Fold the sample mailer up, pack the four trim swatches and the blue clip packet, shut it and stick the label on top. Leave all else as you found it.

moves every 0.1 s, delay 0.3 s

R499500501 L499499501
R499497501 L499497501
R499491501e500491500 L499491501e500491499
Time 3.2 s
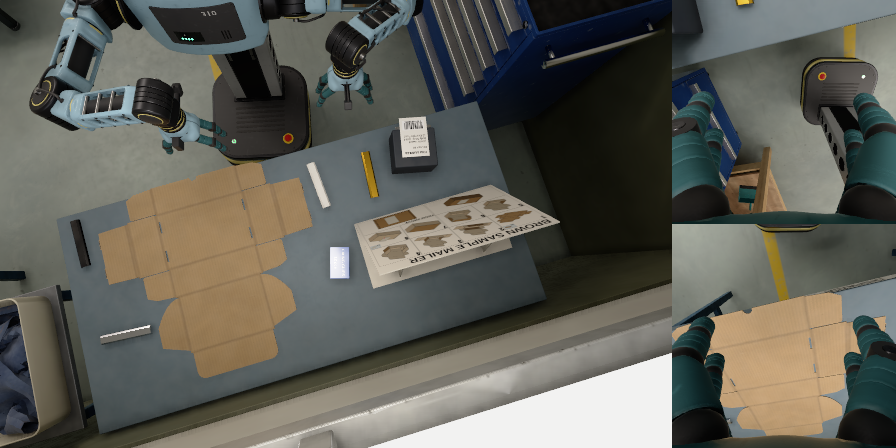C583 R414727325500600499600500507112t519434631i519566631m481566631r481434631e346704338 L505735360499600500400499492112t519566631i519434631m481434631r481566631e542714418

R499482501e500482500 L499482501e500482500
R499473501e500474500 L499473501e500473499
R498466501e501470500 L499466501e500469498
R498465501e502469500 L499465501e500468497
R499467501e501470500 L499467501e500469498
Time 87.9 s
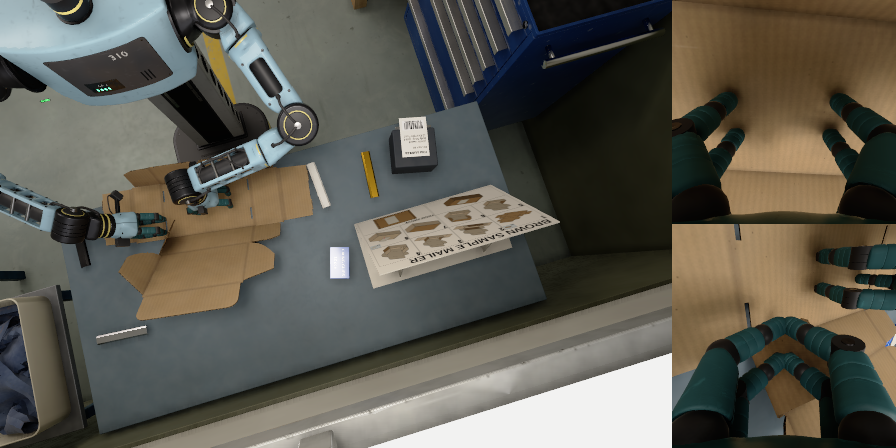C583 R380763276557582509580442514000t519496630i519505631m481504631r481495631e282719308 L412773296500600502597499524076t518546631i519454631m481454631r481545631e479707329

Re541543536
R494501504500501500500e533534537
R480501512500502498500e509518540 L499511502
R467501520500502497500e484502543
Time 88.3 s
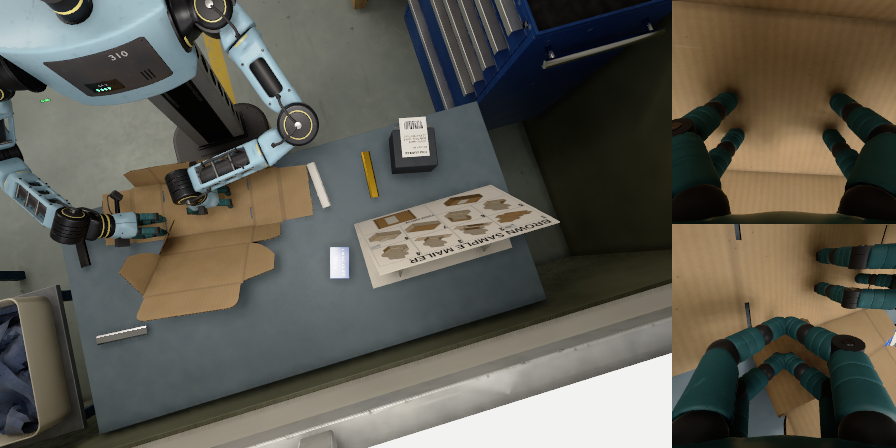C583 R380763276557581509580442514000t519496630i519505631m481504631r481495631e292734319 L412773296500600502597499524076t518546631i519454631m481454631r481545631e479707329

R459500525500503495500 Lm500494500r500496501
R457499527501503495500
R458498528501503494500
R459498530501503494500 Lm500493501
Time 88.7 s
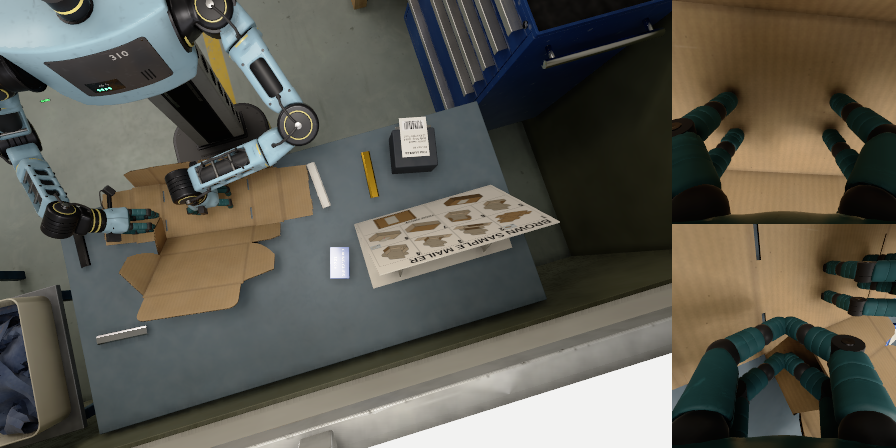C583 R371763281560580508579439512000t519496630i519505631m481504631r481495631e290737333 L412773296501600501597499524076t518546631i519454631m481454631r481545631e479707329

R461500532500504494500 Lr500496501
R463502534501505494500
R466503535501505493500e499476565
R471504537501505493500e506475564
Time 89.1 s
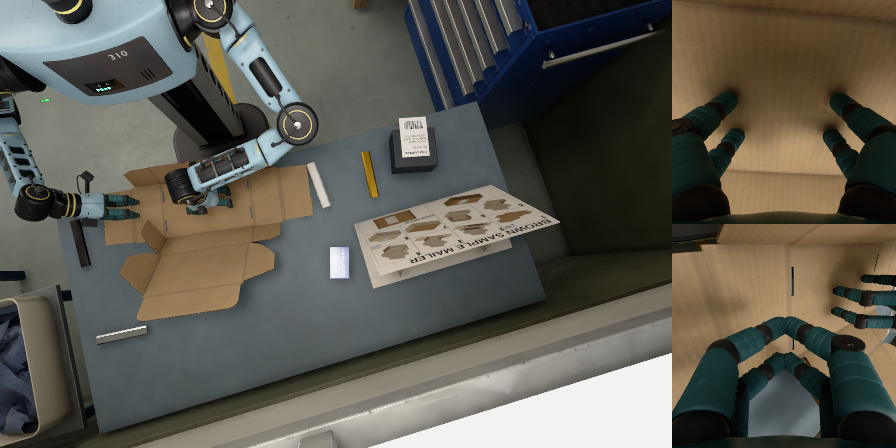C583 R357763291566575505575434508000t519496630i519505631m481504631r481495631e281731351 L411773296500600501597499524076t518546631i519454631m481455631r481546631e479707330

R475505539500505493500e515474564 Lm500492500
R481507541500506493500e528478564
R489509543500506493500e544482563
R499510542500506493500e555486557 Lr500497501
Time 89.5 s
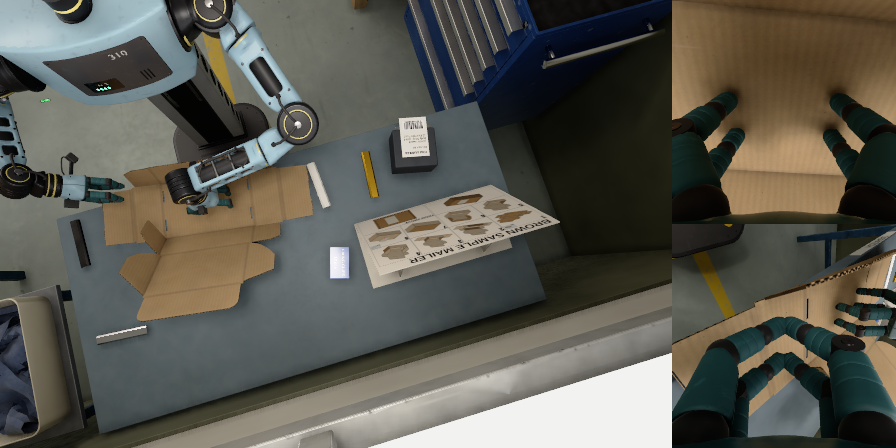C583 R346764303572570501570428502000t519496630i519505631m481504631r481495631e281722373 L411773296500600501597500524076t518546631i519454631m481455631r481546631e479707330

R510509537500507494500e559487547
R521507527500507495500e558491535
R530505515e547498520 Lm500491500
R531503502500503498500e531505507
